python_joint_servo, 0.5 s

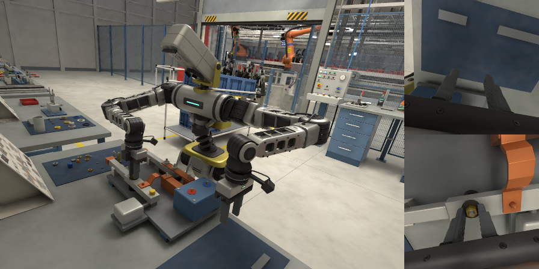R joints 73 22 -83 103 -105 94 81, 396 -39 100, 0 0 -100, 3 100 0, 23. L joints 118 79 -121 105 -86 85 -72, 389 413 167, 0 0 -100, 100 -9 0, 45. Torso joints 426. Base. Camera 865 646 588, -75 -57 -34, -63 77 10
right.servo_j([1.277, 0.389, -1.452, 1.792, -1.837, 1.637, 1.409])
right.gripper.move(0.023)
left.servo_j([2.059, 1.381, -2.120, 1.825, -1.500, 1.485, -1.248])
left.gripper.move(0.045)
torso.move(0.426)
base.move(0.000, 0.000, 0.000)

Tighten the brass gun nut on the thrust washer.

right.servo_j([1.341, 0.396, -1.526, 1.790, -1.784, 1.573, 0.296])
